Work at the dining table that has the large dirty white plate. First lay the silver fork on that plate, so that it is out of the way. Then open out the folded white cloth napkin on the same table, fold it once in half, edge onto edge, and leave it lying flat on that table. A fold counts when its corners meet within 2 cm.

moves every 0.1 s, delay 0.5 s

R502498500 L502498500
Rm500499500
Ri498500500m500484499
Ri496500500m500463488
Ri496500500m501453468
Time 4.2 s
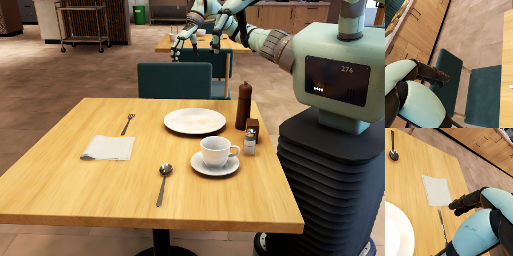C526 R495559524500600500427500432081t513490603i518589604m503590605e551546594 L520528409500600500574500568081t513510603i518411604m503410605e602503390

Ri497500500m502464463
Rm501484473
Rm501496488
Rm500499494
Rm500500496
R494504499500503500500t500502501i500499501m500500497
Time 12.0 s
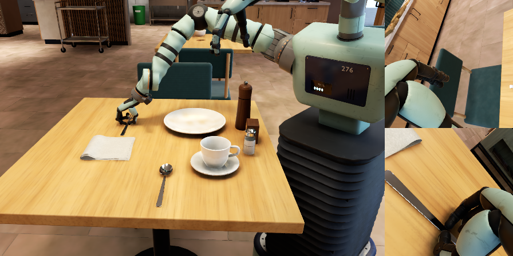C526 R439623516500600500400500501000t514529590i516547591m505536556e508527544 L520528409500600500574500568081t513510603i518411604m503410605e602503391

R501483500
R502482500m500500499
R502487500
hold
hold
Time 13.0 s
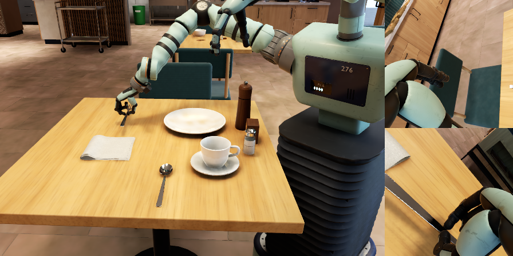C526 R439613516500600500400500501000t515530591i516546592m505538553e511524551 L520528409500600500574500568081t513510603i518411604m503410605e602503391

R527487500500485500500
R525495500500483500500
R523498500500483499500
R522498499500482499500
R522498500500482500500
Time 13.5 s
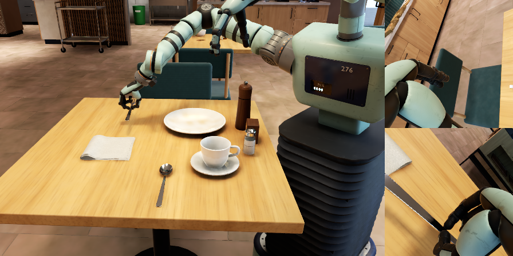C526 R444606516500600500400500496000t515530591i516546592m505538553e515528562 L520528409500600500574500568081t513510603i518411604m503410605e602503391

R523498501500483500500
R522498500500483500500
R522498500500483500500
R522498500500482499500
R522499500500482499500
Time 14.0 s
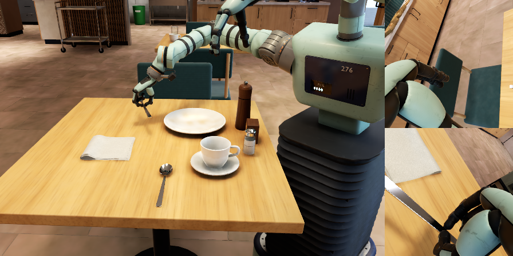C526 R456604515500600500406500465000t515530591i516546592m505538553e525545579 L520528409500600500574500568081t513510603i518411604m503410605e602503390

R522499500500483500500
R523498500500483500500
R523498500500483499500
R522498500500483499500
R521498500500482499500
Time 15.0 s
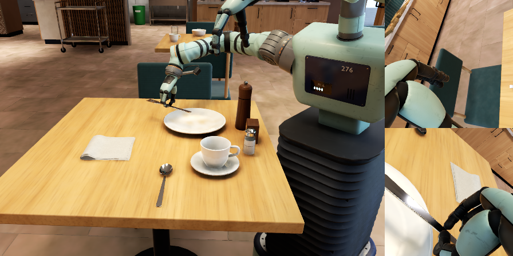C526 R480604516499600500448500415000t515530591i516546592m505538553e540556590 L520528409500600500574500568081t513510603i518411604m503410605e602503390

R523502500500483499500
R524507500500484499500
R522515500500489500500
R519521500500495500500
R513519500
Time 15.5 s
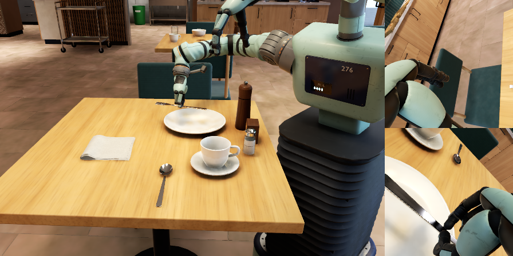C526 R491604516499600500479499402000t515530591i516546592m505538553e545560591 L520528409500600500574500568081t513510603i518411604m503410605e602503390

R507514500
R504510500
R502508500
R501504500
R501500500
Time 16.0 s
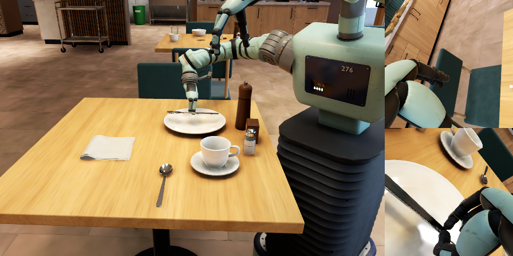C526 R502612516500600499499499400000t515530591i516546592m505538553e549565592 L520528409500600500574500568081t513510603i518411604m503410605e602503390

hold
hold
R501500500
R501501500t500504498i501496498
Rt500501499i500499499
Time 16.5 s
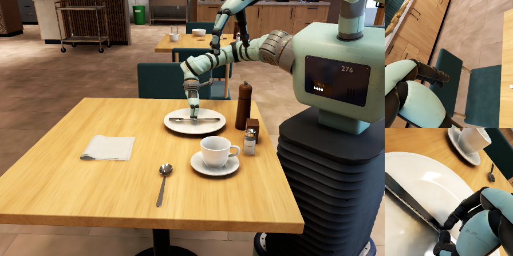C526 R503617516500600499499499400000t515530591i516546592m505538553e550568592 L520528409500600500574500568081t513510603i518411604m503410605e602503390

Rt500499500i500501500
Ri500502500
Rt500498501i500503501
Rt500497500
Rt500493501i499507500m500500501
Rt500493501i499508500m500499505
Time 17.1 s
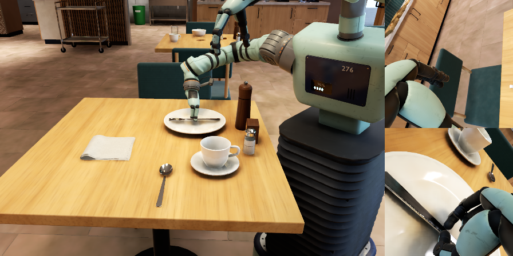C526 R503618516500600499499499400000t515529590i516546591m505538553e550568592 L520528409500600500574500568081t513510603i518411604m503410605e602503391

Rt500496500m500499506
Ri499503500m500499506
Rm500500504
Rm500500503
hold
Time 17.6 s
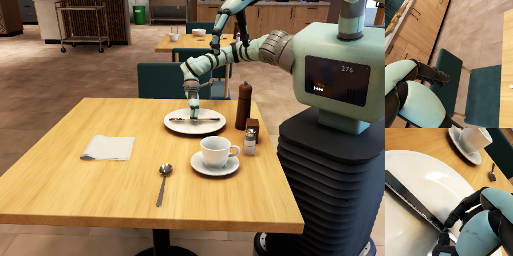C526 R503618516500600500499500400008t514524591i515552592m505538554e550568592 L520528409500600500574500568081t513510603i518411604m503410605e602503390

hold
R501490500i500501500
R501481500t500498500i500502500
R501475500
R499471497
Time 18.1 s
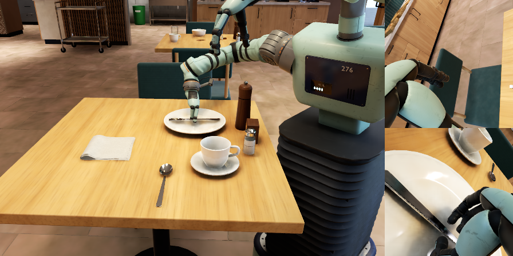C526 R503618516500600499499499400012t514522591i514556592m505536562e550568592 L520528409500600500574500568081t513510603i518411604m503410605e602503390

R492472490500499500500
R484477482
R476485474500498500500
R471491469500498500500
R470493467500498500500
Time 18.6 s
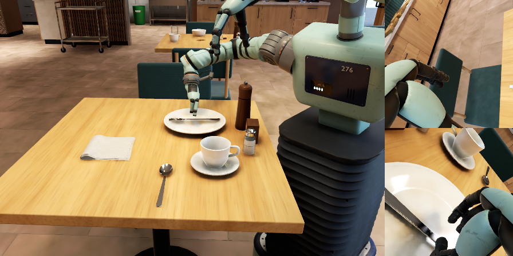C526 R503610515500600499499499400014t514520591i514558592m505536562e550565593 L520528409500600500574500568081t513510603i518411604m503410605e602503390

R472494469500498501500
R478495476e472479476
R485495483499499501500e480481480
R492497492
R498498498
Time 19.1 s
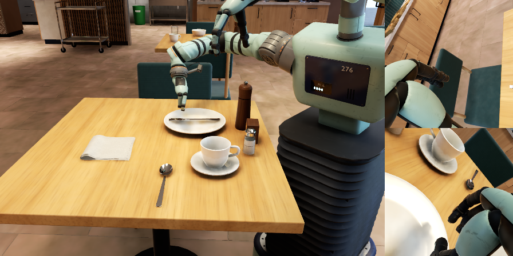C526 R491601503501600500502500400015t514520591i514558592m505536562e534556586 L520528409500600500574500568081t513510603i518411604m503410605e602503391

hold
hold
hold
hold
Rt500499501i500502502
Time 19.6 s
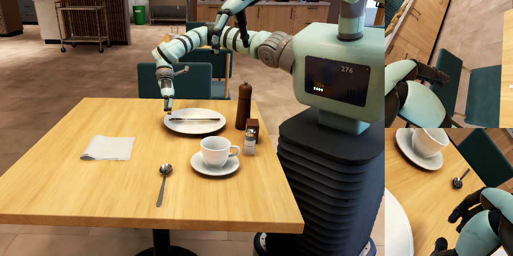C526 R481600493501600500504500400015t514520591i514558592m505536562e520546574 L520528409500600500574500568081t513510603i518411604m503410605e602503390

Rt500495507i498508508
Rt500484513i498519513
Rt501476512i499524510
Rt499476505i500519503
Rt498484500i501511499
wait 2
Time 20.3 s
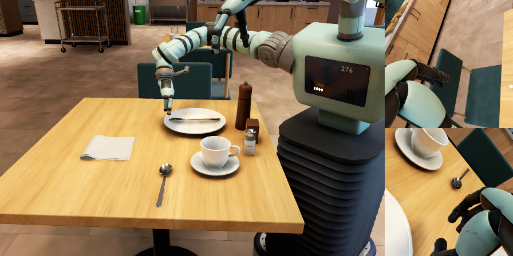C526 R481600493500600500504500400018t514519593i514561595m505536562e520546574 L520528409500600500574500568081t513510603i518411604m503410605e602503390

hold
hold
hold
Lm500501500
Li498500500m500513500
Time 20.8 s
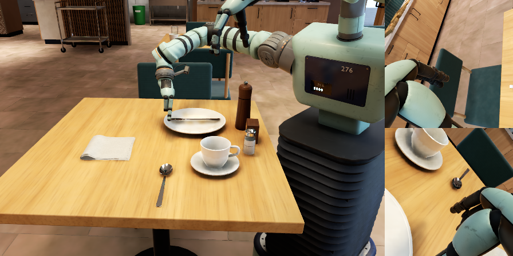C526 R481600493500600500504500400059t513490603i513587605m505536562e520546574 L520528409500600500574500568081t513510603i518411604m503410605e602503390

Li497500500m500540488
Li496500500m501546471
Li497500500m502535461
Lm502516469
Li499500500m501505484
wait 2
R494499492t500502501i500498501
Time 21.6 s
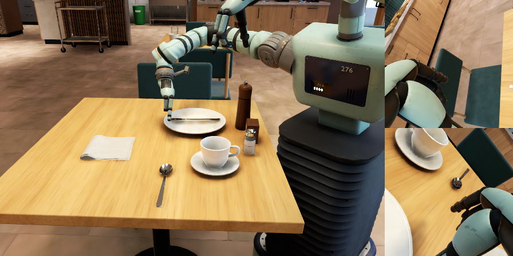C526 R481600493500600500504500400060t513490603i513588604m505536562e520546574 L520528409500600500574500568063t513510603i514411604m504459579e602503390

R485501484t500506502i500494502m500500499
R479501481500501500500t500504501i500496501m500500501e480500478
R477500480500502501500m500500501e481526480 Le497502501
R476501476t500506501i500495501m500500499
R474502473t500504500i500499499m500501500
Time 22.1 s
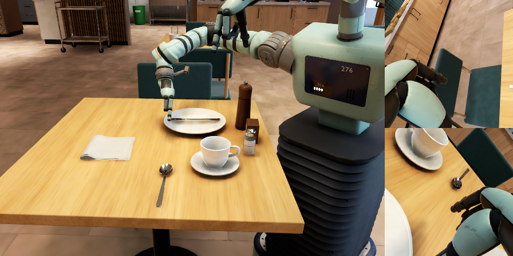C526 R480601491500600500505500400060t513490603i513588604m505536562e519545572 L520528409500600500574500568061t513510603i513411604m505464563e602503390

R472502471500501501500t500504500i500496499
R471502470t500502499m500500501
R471503470500501501500t500507499i500497498
R472503471t500504500i500501499
R475505474500501501500t500505500i500497499
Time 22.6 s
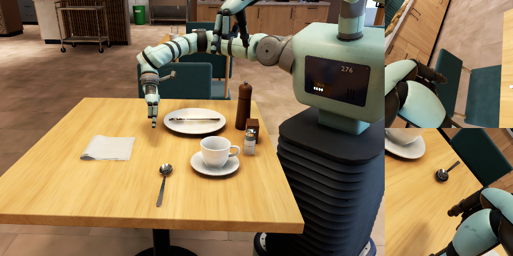C526 R468602481501600500503500400048t513496605i513578607m505536562e510551563 L520528409500600500574500568061t513510603i513411604m505464563e602503391

R482510480t500505500i500495500
R490514487
R497517495500501502500t500504500i500495500
R500513499t500504500
R501505500t500504500
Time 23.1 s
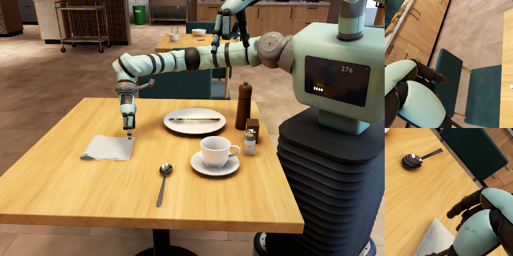C526 R452605465501600500502500400040t513503604i513575605m505537563e500564541 L520528409500600500574500568061t513510603i513411604m505464563e602503390

R502500500t500504500i500496500m500500499
Rt500501500i500499500
Rt500503500i500497500
R501502500t499500500i500501500
R501509500t500499500m500500501
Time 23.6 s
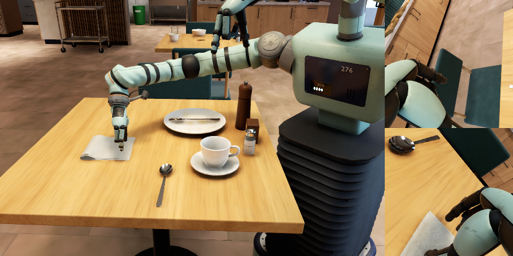C526 R447612460500600500501500400030t513510604i513568605m505537563e499569532 L520528409500600500574500568061t513510603i513411604m505464563e602503390

R501511500500501500500t500499500
R502509500
R504507501500499500500 L501504504501500501500t500498501i500502501
R507505502500497500500 L499513511502501502500t500491503i500509503m500500498
R514503504500494500500 L496523518504502504500t500496501i500504501m500500499
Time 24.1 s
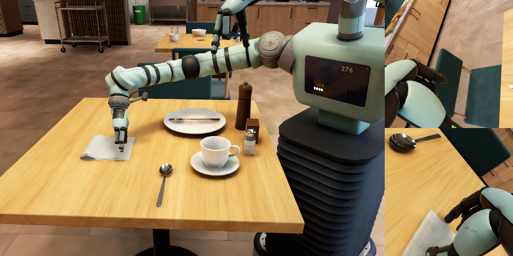C526 R447615460500600500501500400026t512512604i513566605m505537562e499571531 L520528409500600500574500568061t513510603i513411604m505464563e602503391

R523503507500489500500 L494530524506502505500t500486503i500513503m500500499
R530503510500486500500 L493535528507502505500t500500499i500500499m500500501
R532503512500484499500t503499500 L492536529507502505500t500494501i500506501
R533503512500483499500 L492536529506502505500t500485501i500516501m500500498
R533503511501483499500t504499501 L492536529506502505500t500500499i500497498m500500501
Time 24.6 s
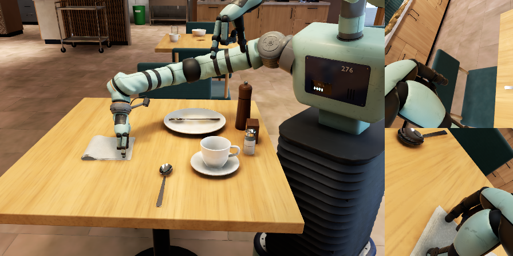C526 R450618461500600500505500400027t511512604i513567605m505537563e500573533 L519534414497600503575500567052t513505605i513417606m505464561e600506389

R533503512501483499500 L492536528507503506500t500503498i500496497m500500501
R533503512500483499500t504500501 L493536528507503506500t500507498
R533503513500483499500t505500501 L493536529507502505500t500500499i500500498
R532503513501482499500i500501501 L492536529507502505500t500496500i500499499
R532503513501481498500 L492536529507502506500t500495500i500504500
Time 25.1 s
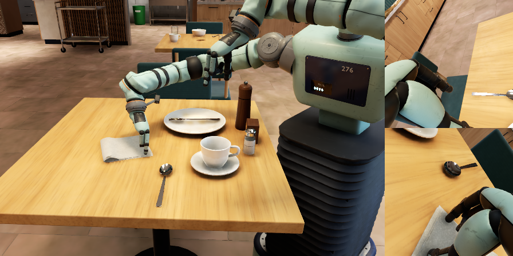C526 R464619466499600499530500405027t511512604i513567605m505537563e503573541 L514552428489598514577499564033t513493607i513433608m505463561e595514389

R532503514500482498500t505501500e503497508 L492536528507502506500t500495500
R530503513500483499500i501502500 L493533525506502505500t500496500i500505500
R526503511501485499500 L495526521505502504500t500496500i500504500
R518503507501490499500i501503500 L497517514503501503500t500497500
R509503504 L499507505501501502500t500497500
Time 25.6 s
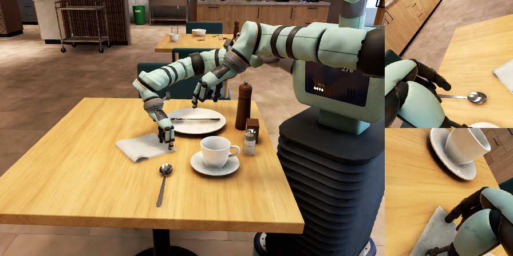C526 R481618472499600500559501419027t512511605i512565605m505537563e505572549 L509573445480594527579499561039t513496605i513426605m505464563e588527392

Rt501502499 Lt500493499i500508499m500500499
R502503501500499499500 Lt501484498i501517497m500500497
Lt500498500i500502500m500500499
Ri500503500 L501498500t499504501i499493501m500500501
Rt500502500 Lt499508501
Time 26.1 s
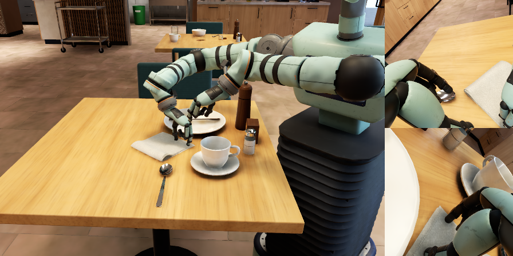C526 R493618477499600500577501436027t514511605i513566605m505537563e507569554 L505588456475590535581500558030t513491605i513432605m505464563e582540396

hold
Rt500502501 L502497500
Rt499502501
Ri501503501
L501498499
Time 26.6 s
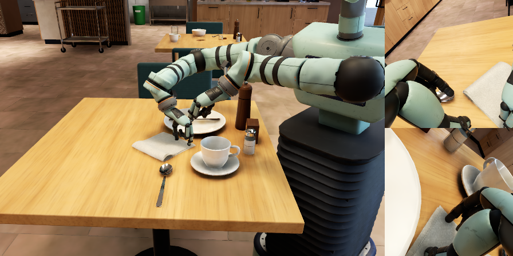C526 R493618477500600499577500437027t514511604i513566605m505537563e507569554 L505588456475590535582500558023t513485605i513436605m505464562e582541396

Rt499502500
Rt499503500i500499500
Rt499506499i500495499m500500499
Rt500512498i501488498m500500497
Rt500518497i502483497
Rt501517497i502485497m500500497
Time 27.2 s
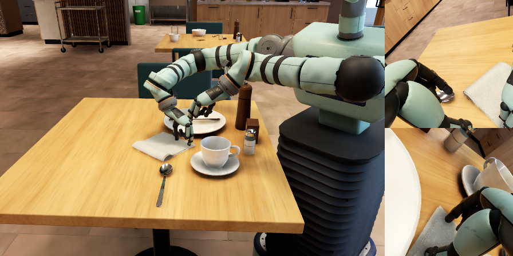C526 R493618477500600500577500437027t514512605i513566606m505537563e507569554 L505587456475590535582500558027t512488605i512433606m505463562e583541396

Rt501515497i502488497m500500497
hold
Ri500495499m500500497
Rt500506500
Rt500508499i500494499m500500497
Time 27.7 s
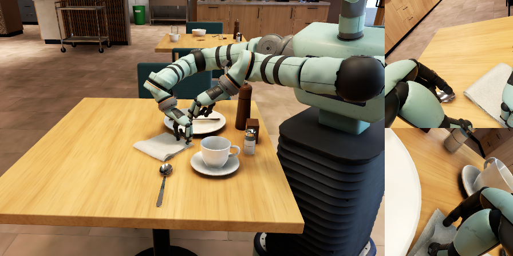C526 R493619477500600500577500437010t513522603i514552603m505537560e507569554 L505587456475590535582500558027t512488605i512433606m505463562e583541396

Rt501509498i501493498
Rt501509497i501492498m500500498
Rt501509498i501492498m500501498
hold
Rt501510497i501492497
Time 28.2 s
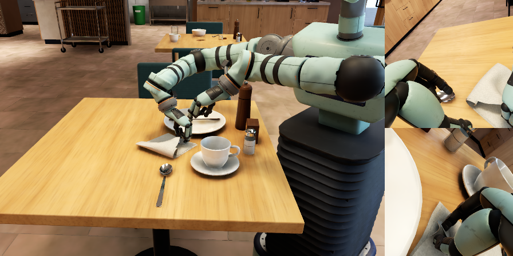C526 R493619477500600500577500437000t514530602i514547602m506537556e507569554 L505587456475590535582500558027t512488605i512433606m505463562e583541396

Rt501511497i501491497
Rt501511496
hold
Rt501512496i502490496
R500497500
R498491500 L501499501
